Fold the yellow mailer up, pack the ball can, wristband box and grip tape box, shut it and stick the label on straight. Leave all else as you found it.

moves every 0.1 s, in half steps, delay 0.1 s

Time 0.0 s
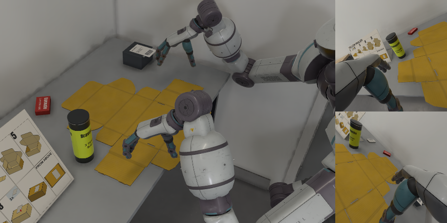C541 R517709573500600500400500506119t521487652i530630654m506630655e605742607 L494714446500600500600500494119t521514652i530370654m506370654e559739372

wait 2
R500502500 L500502500
Re509496499 Le507496498
Re513492498 Le512492496
Re516490497 Le513488494
Re518492496 Le515490493
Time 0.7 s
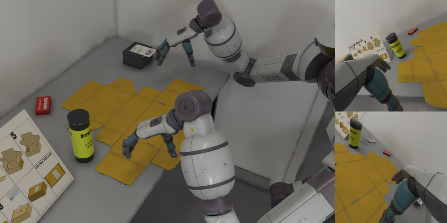C541 R517709573500600500400500506119t521487652i530630654m506630655e606741607 L494713446500600500600500494119t521514652i530370654m506370654e560738372

R500502500e521490495 Le517486494
Re523488496 L500502500e520484492
Re525486494 Le522484491
R500502500e527482495 L500502500e524480492
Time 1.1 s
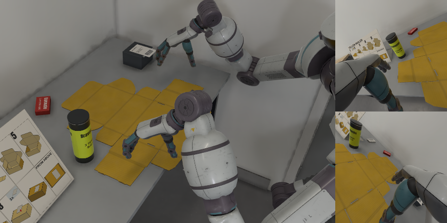C541 R517709573500600500400500506119t521487652i530630654m506630655e610739606 L494714446500600500600500494119t521514652i530370654m506370654e563735370

R500502500e530480494 Le527478491
Re531480492 Le527476491
Re531480492 L500502500e527476491
Re529478491 Le527476491
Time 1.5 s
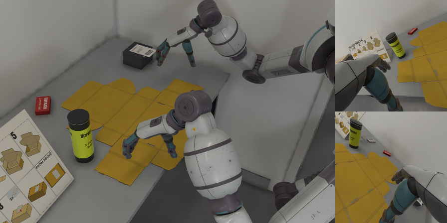C541 R517709573500600500400500506119t521487652i530630654m506630655e616735605 L494714446500600500600500494119t521514652i530370654m506370654e569730368

R500502500e529478491 Le527474491
Re529476491 Le527472491
Re531474492 Le529472491
Re531472492 Le529470491
